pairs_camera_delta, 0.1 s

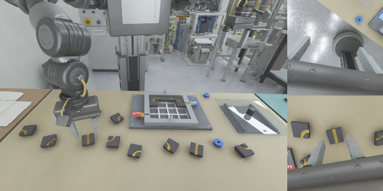R -187 118 455, -2 82 57, -95 17 -28, 49. L 414 -237 658, -2 82 57, -94 17 -28, 110. Base. Camera 1265, 2 -82 -57

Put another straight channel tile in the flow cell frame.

R: position x=+0 y=+11 z=+8 rotation rx=+0.1 ry=-0.4 rz=-0.3 | L: position x=+0 y=+0 z=+0
